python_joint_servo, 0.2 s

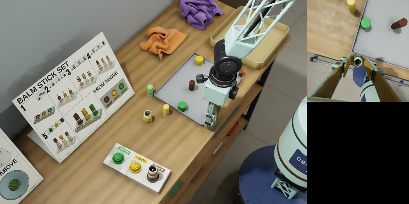R joints 56 21 141 0 19 25, 288 -385 52, 0 0 -100, -99 -15 0, 50. Torso joints 60. Camera 1027 -110 1194, -47 -35 -81, -61 79 1
arm.servo_j([0.981, 0.359, 2.453, 0.001, 0.335, 0.437])
arm.gripper.move(0.050)
torso.move(0.060)

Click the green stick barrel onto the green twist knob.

arm.servo_j([0.981, 0.368, 2.460, -0.002, 0.317, 0.439])
